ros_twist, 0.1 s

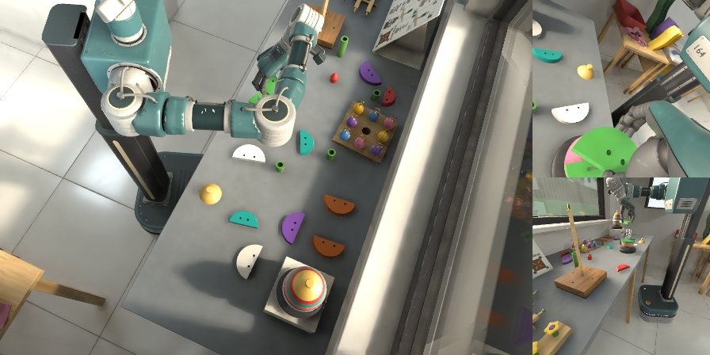R 399 76 1025, 1 1 -100, -84 -55 -1, 50, tips 15 16 124, 24 81 125, 7 81 125, -10 43 56, -22 42 51. Base. Camera 384 -652 2061, 1 38 -93, 100 6 4

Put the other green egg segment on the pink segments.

twist: {linear: {x: -0.035, y: -0.027, z: 0.007}, angular: {x: 0.00, y: 0.00, z: 0.67}}
gripper: {position: 0.035}
thumb: {thumb_x: -0.015, thumb_y: 0.008, thumb_z: -0.008}
index: {index_x: 0.000, index_y: 0.000, index_z: 0.000}
middle: {middle_x: 0.000, middle_y: 0.000, middle_z: 0.000}
ring: {ring_x: 0.000, ring_y: 0.000, ring_z: 0.000}
little: {little_x: 0.000, little_y: 0.000, little_z: 0.000}
cmd_vel: {linear: {x: 0.000, y: 0.000}, angular: {z: 0.00}}
